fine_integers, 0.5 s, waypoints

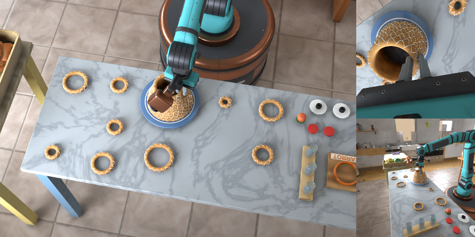R 703 50 133, 0 0 -100, 8 100 0, 16. Camera 1485 315 1620, -41 -15 -90, -33 95 -1
70280,4951,13260,1316,31357,71,1573

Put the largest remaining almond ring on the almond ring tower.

70307,4927,12876,1317,31359,63,997
